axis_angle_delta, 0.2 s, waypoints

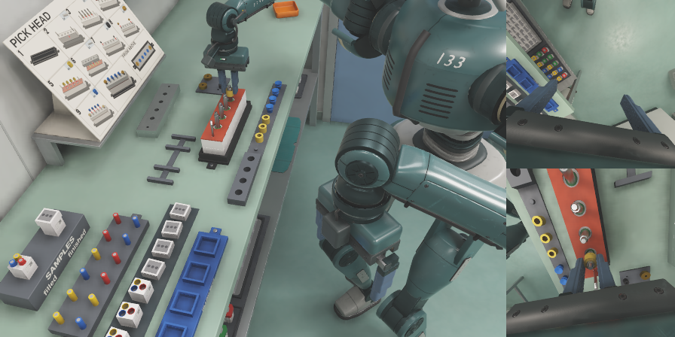R 303 -462 98, 0 0 -100, 71 -71 0, 21. L 466 229 265, 0 0 -100, 0 100 0, 110. Base. Camera 745 491 822, -33 -63 -70, -86 51 -6

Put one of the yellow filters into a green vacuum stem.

right position: 0.1 0.0 -0.6; rotation: -0.25 -0.94 0.23 0.1; gripper: 1.0
left position: 0.0 0.0 0.0
base: 0.0 0.0 0.0
